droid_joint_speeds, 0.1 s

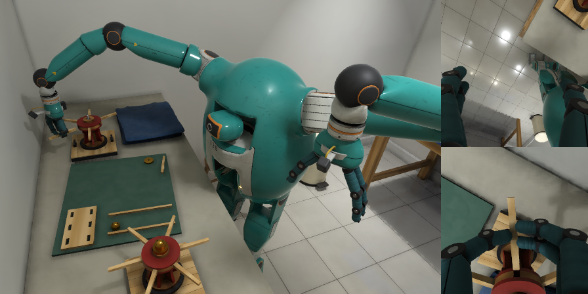R joints -67 146 9 58 -11 55 -128, 406 -624 117, 2 0 -100, 1 -100 0, 4, tips 0 -12 129, 12 9 131, -12 10 130. L joints 117 110 -80 124 -58 104 -48, 270 368 367, 0 0 -100, 0 -100 0, 126, tips 0 75 145, 12 -74 147, -12 -74 147. Torso joints 487. Base. Camera 769 502 792, -63 -53 -57, -66 75 4

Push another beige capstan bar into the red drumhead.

[0.02, 0.00, -0.03, 0.04, -0.03, 0.00, 0.01, 1.00, 0.000, 0.000, 0.000, 0.000, 0.000, 0.000, 0.000, 0.000, 0.000, 0.01, 0.00, 0.01, 0.01, 0.01, 0.00, 0.01, 0.00, 0.000, 0.000, 0.000, 0.000, 0.000, 0.000, 0.000, 0.000, 0.000, 0.000, 0.000, 0.000, 0.00]
